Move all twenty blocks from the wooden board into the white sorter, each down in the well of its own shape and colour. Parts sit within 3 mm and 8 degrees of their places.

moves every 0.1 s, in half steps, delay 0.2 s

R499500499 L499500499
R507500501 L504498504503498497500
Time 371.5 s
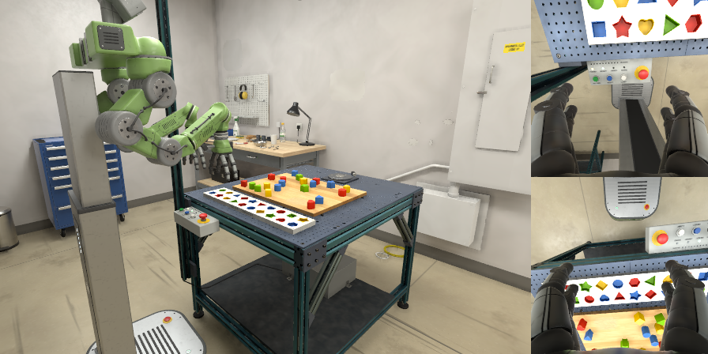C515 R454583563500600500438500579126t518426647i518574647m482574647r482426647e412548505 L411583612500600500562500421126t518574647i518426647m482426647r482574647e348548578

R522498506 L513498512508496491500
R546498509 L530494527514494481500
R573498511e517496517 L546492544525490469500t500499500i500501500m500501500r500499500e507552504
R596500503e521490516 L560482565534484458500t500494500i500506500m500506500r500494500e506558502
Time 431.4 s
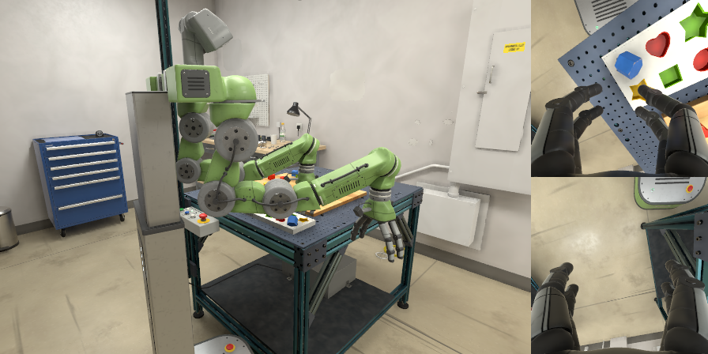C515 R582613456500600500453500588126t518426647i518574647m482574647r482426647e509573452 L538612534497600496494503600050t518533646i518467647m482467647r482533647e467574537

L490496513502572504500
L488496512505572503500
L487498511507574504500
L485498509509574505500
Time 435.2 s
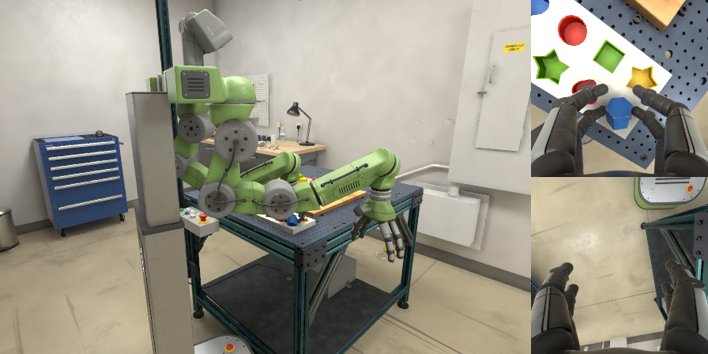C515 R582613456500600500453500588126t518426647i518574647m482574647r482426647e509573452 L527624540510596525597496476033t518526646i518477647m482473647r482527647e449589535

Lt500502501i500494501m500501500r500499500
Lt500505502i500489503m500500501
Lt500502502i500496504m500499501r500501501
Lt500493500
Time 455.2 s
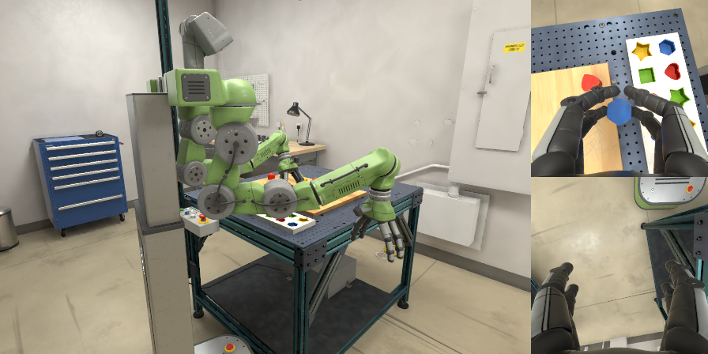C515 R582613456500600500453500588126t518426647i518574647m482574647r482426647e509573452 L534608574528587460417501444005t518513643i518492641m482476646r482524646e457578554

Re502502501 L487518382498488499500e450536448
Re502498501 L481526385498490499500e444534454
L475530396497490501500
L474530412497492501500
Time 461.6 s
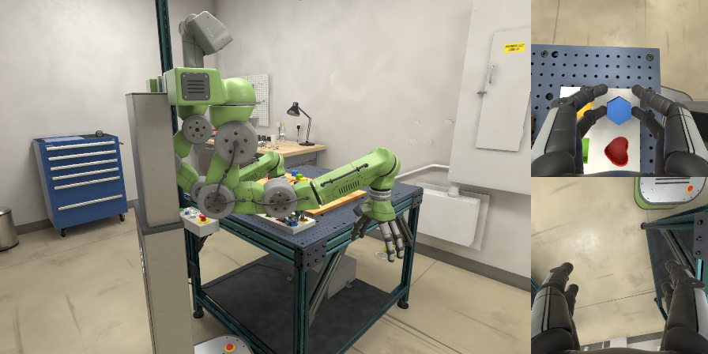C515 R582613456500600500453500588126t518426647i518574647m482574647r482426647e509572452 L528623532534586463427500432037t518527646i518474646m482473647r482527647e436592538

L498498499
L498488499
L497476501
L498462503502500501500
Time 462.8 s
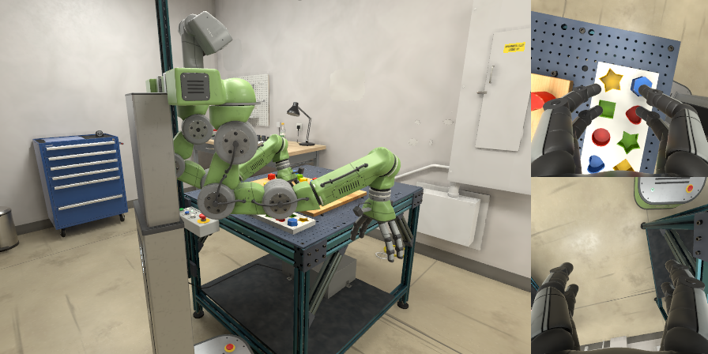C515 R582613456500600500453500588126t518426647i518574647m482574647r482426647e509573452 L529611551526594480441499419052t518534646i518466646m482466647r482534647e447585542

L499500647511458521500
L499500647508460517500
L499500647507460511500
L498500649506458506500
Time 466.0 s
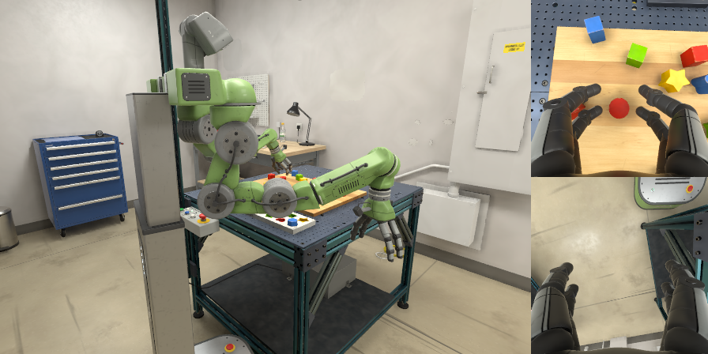C515 R582613457500600500453500588126t518426647i518574647m482574647r482426647e508573452 L527612694537587533568500427052t518534646i518466646m482466647r482534647e469562604

L502516497503500499500
L502524497
L501524498
L499518497
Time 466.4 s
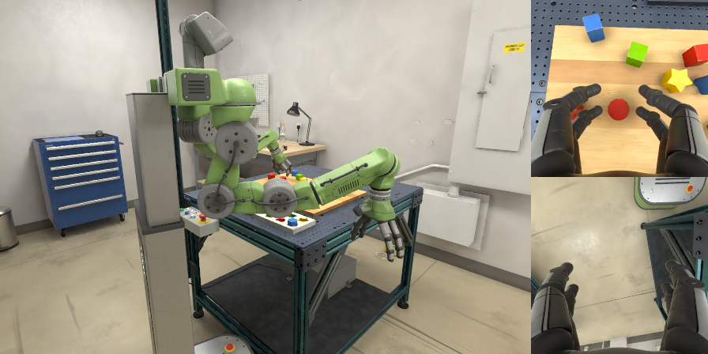C515 R582613457500600500453500588126t518426647i518574647m482574647r482426647e508573452 L528615694537586534568500427052t518534646i518466646m482466647r482534647e469564604

L498512496t500498500i500502500m500503500r500497500
L498506496t500492500i500508500m500508500r500492500
Lt500489500i500512500m500512500r500488500
L499498497t500489500i500512500m500512500r500488500
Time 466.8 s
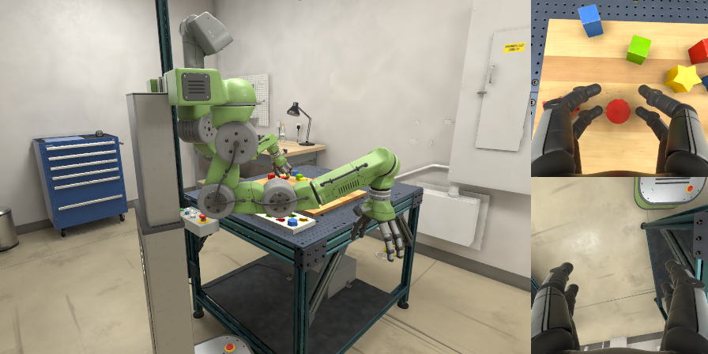C515 R582613457500600500453500588126t518426647i518574647m482574647r482426647e508573452 L528618694537586534568500427047t518531646i518468646m482469647r482531647e469565604

Lt500489500i500512500m500512500r500488500
Lt500492500m500502499r500498499
Lt500500499i500502498m500507497r500493497
Lt500499498i500505497m500513495r500487495
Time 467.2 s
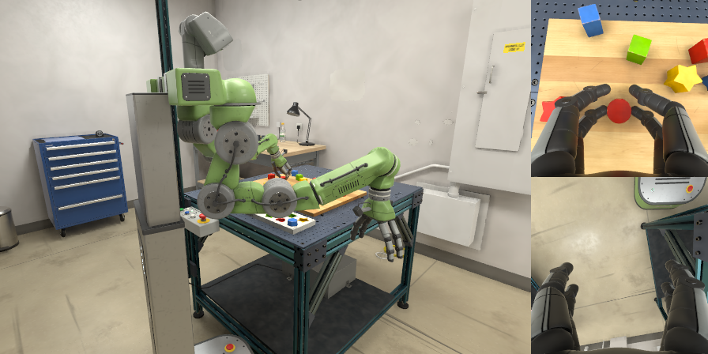C515 R582613457500600500453500588126t518426647i518574647m482574647r482426647e508573452 L528618694537586534568500427021t518519646i518481646m482475648r482525648e469565604

Lt500495497i500510495m500519494r500481494
Lm500519494
Li500506498
Li500502500r500482494
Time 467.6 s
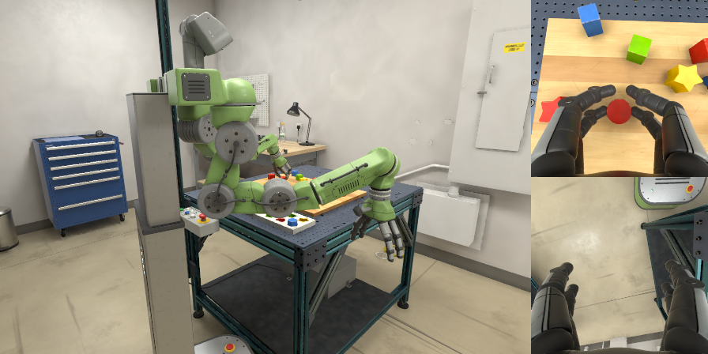C515 R582613457500600500453500588126t518426647i518574647m482574647r482426647e508573452 L528619694537586534568500427006t518513644i518491642m482475647r482524647e469565604

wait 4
L498486499
L499474495
L500460484
L504456467
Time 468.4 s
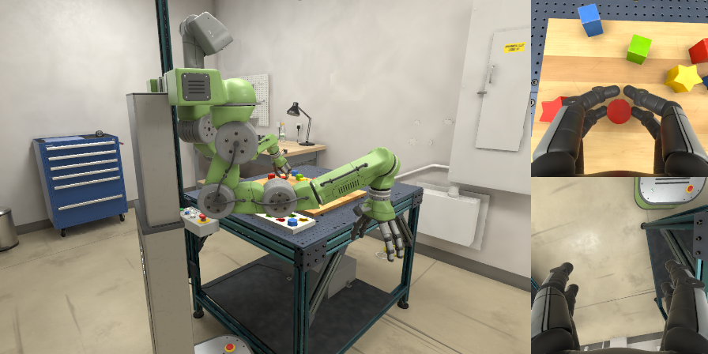C515 R582613457500600500453500588126t518426647i518574647m482574647r482426647e508573452 L528617694537586535568500427004t518512643i518493642m482475647r482524647e469564604

L510458441
L513468414
L516482390
L516494374e491558419
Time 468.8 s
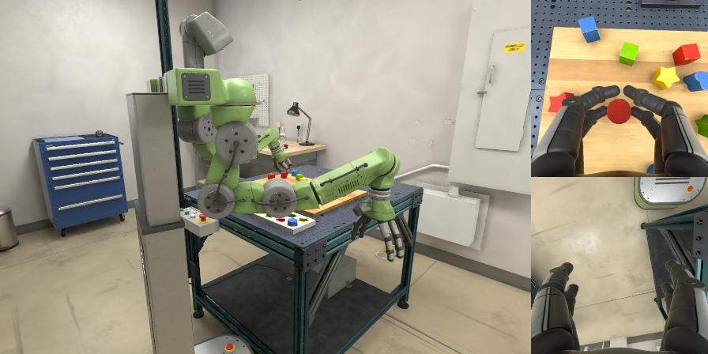C515 R582613457500600500453500588126t518426647i518574647m482574647r482426647e508573452 L529610688537586535568500427003t518512643i518493642m482475647r482524647e469567599

L513500367e487558417
L508500367497502501500e483548417
L504500367e479540419
L500502366e476536420
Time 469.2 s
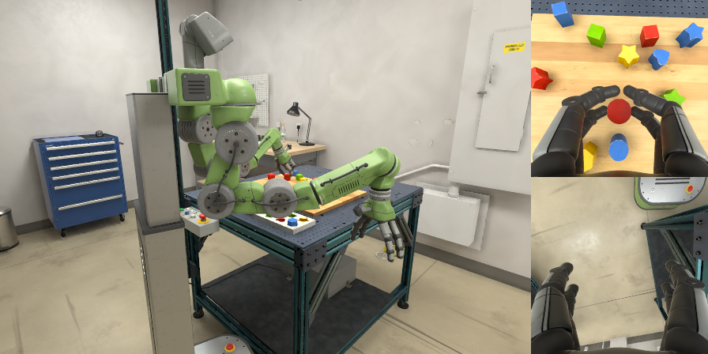C515 R582613456500600500453500588126t518426647i518574647m482574647r482426647e508573452 L532607663537586536568501427003t518512643i518493642m482476647r482524647e466579582

L495502370e471532424
L490502370
L487502368
L484502369
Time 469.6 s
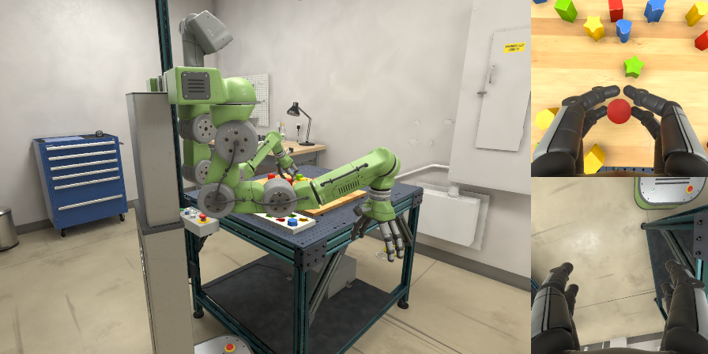C515 R582613456500600500453500588126t518426647i518574647m482574647r482426647e508572452 L532607635537586535568501426003t518512643i518493642m482476647r482524647e460588564

L479504370
L473510371
L470518372
L467526374e430514453
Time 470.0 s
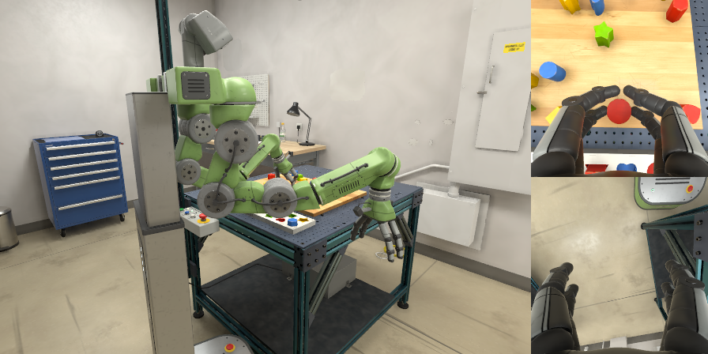C515 R582613456500600500453500588126t518426647i518574647m482574647r482426647e509572452 L528608604537586535568501426003t518512643i518493642m482476647r482524647e447592545

L465530388e432512466
L469532404e438506479
L478526433e457502490
L485518460497500501500e474502496
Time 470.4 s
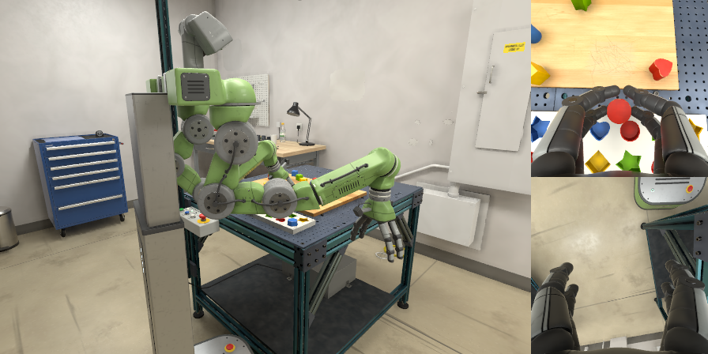C515 R582613456500600500453500588126t518426647i518574647m482574647r482426647e509573452 L522612582537586535568501426003t518512643i518493642m482476647r482524647e435595538

L491510480e488500497
Le496498500
hold
hold
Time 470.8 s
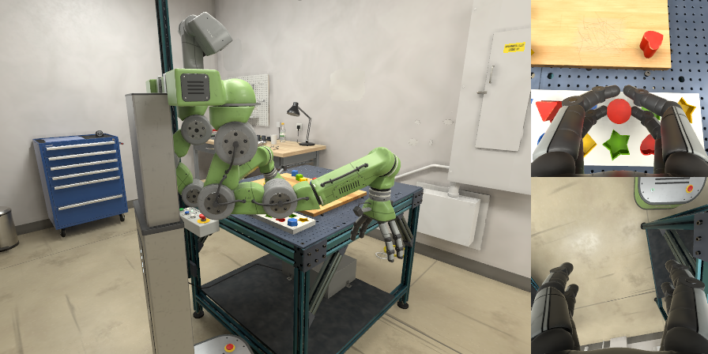C515 R582613456500600500453500588126t518426647i518574647m482574647r482426647e509573452 L519616571537586534568500426003t518512643i518493642m482476647r482524647e428595536

hold
hold
hold
hold
hold
L497500501
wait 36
L496504502
L495508501
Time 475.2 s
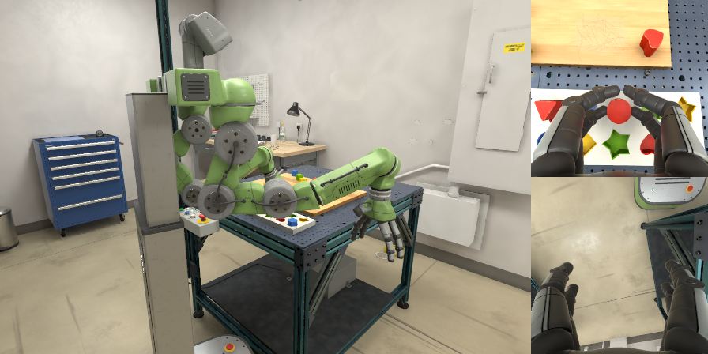C515 R582613456500600500453500588126t518426647i518574647m482574647r482426647e509573452 L519616572537587534568500426003t518512643i518493642m482476647r482524647e428595536

L496510500
L497510498
L498510499
L498512499i500499500m500518494
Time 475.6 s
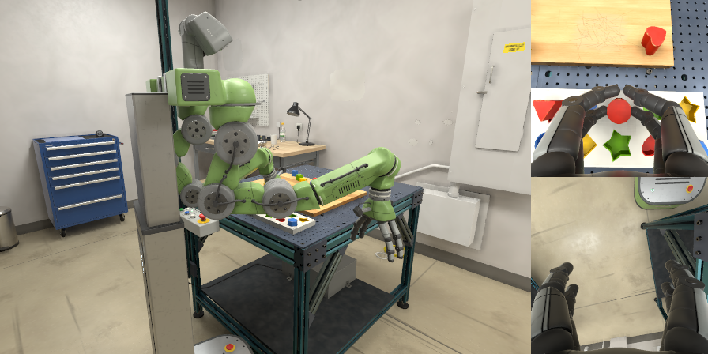C515 R582613456500600500453500588126t518426647i518574647m482574647r482426647e509573452 L519618572537586534568500426003t518512643i518493642m482476647r482524647e427595536

L497512501t500503501i500495501m500514496r500486496
L497512501t500509503i500488504m500506499r500495499
L497512501t500512503i500484504m500500499r500501500
L498508499t500510502i500487503m500499500
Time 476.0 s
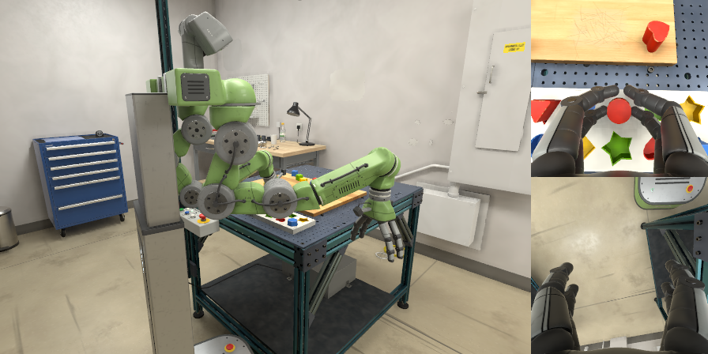C515 R582613456500600500453500588126t518426647i518574647m482574647r482426647e509573452 L519621572537587534568500426012t518516644i518488643m482475647r482525647e426596536

Lt500505501
L498500499
hold
Lm500501499
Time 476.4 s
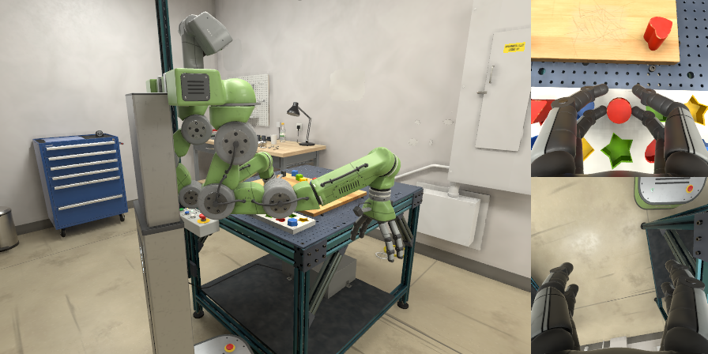C515 R582613456500600500453500588126t518426647i518574647m482574647r482426647e509573452 L519622572537586534568500426034t518525647i518475646m482473647r482526647e425596536

Lt500503500i500496501m500499500r500502500
Lt500508500i500492501m500493500r500508500
Lm500492500
Li500495500m500495500r500505500
Lr500501500
hold
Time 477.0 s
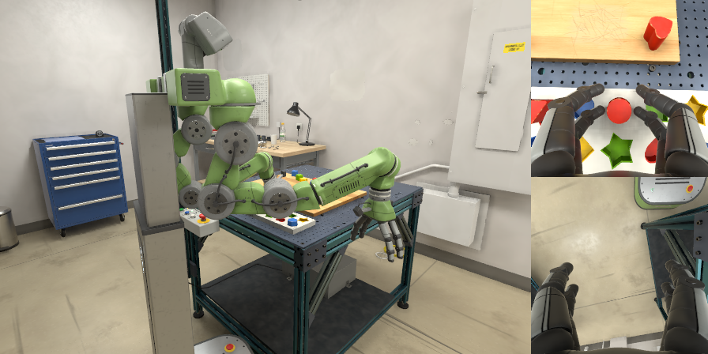C515 R582613456500600500453500588126t518426647i518574647m482574647r482426647e509573452 L519622572537587534568500426047t518532647i518469647m482469647r482532647e425596536

L497498501
L497488501
L498476499
L500462500
L497452501
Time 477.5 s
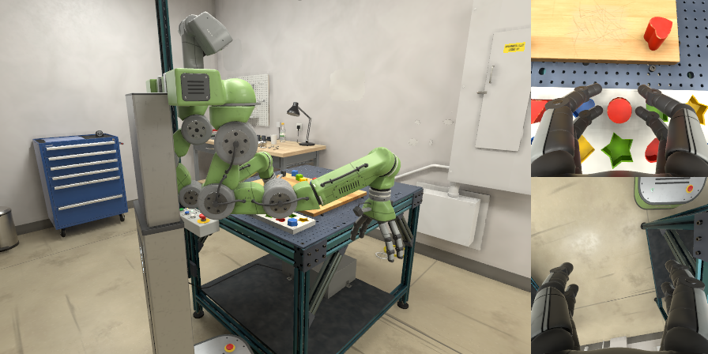C515 R582613456500600500453500588126t518426647i518574647m482574647r482426647e509573452 L518621572537587534568500426050t518533647i518467647m482467647r482533647e425596536

L497448501
L498454499
L500474500
hold
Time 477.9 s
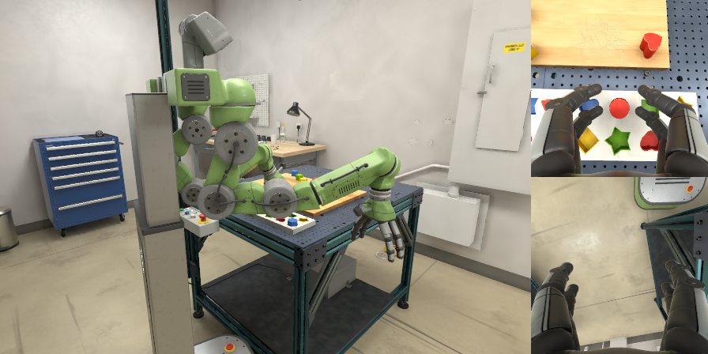C515 R582613456500600500453500588126t518426647i518574647m482574647r482426647e509573452 L518611572537586534568500426050t518533647i518467647m482467647r482533647e429593536

L497498501
hold
hold
B500497502
B501491507
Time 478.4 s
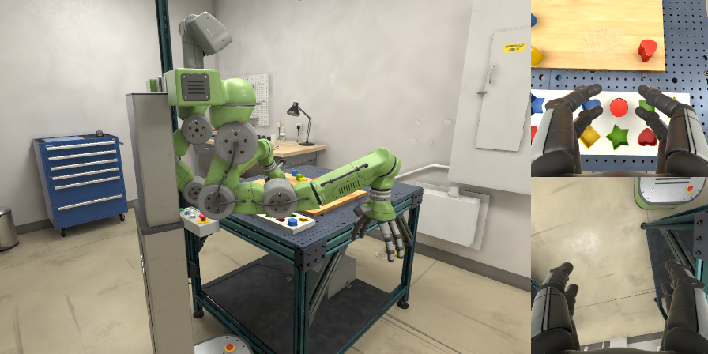C515 R582613456500600500453500588126t518426647i518574647m482574647r482426647e509573452 L519609572537587534568500426050t518533647i518467647m482467647r482533647e430592537

B502484512
B502478517
B502472522
B503466527
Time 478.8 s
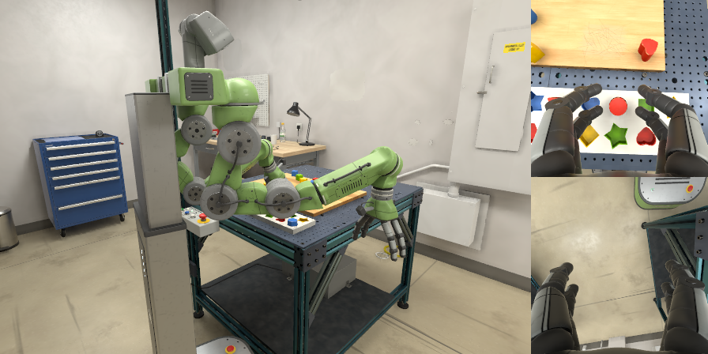C515 R586613457500600500451500587126t518426647i518574647m482574647r482426647e513573449 L519609570536587535570500429050t518533647i518467647m482467647r482533647e431592531

B505461531
B505455535
B506451539
B506447542
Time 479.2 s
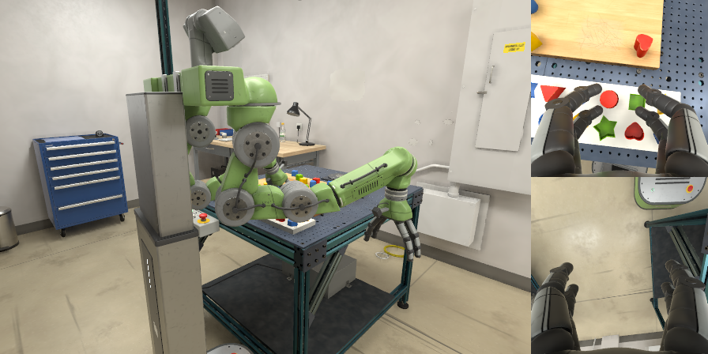C515 R595612456500600500444500583126t518426647i518574647m482574647r482426647e522573444 L520609564533586538575500434050t518533647i518467647m482467647r482533647e435592521

B507443545
B507439548
B508437550
B509435551
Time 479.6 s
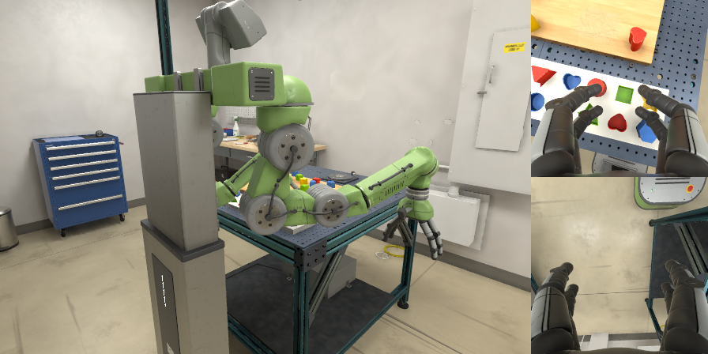C515 R614613457500600500433500574126t518426647i518574647m482574647r482426647e544573435 L523609553527586542584500446050t518533647i518467647m482467647r482533647e446592497

B509433552
B509432553
B509433554
B509433553
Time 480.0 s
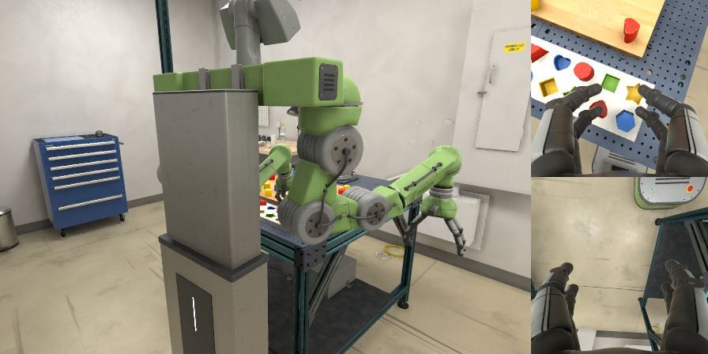C515 R633613462500600500422500563126t518426647i518574647m482574647r482426647e568573429 L529609542521586546591500459050t518533647i518467647m482467647r482533647e462592475

B508434552
B508435551
B508438549
B507441547
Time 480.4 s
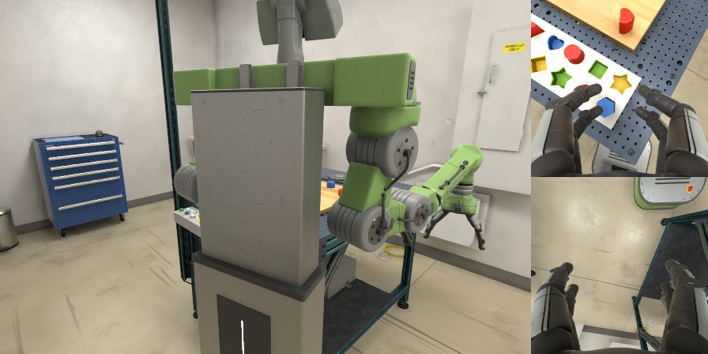C515 R652613469500600500413500550126t518426647i518574647m482574647r482426647e592573426 L536609532513586549597500474050t518533647i518467647m482467647r482533647e480592455

B506445544
B506449540
B506453537
B505458533
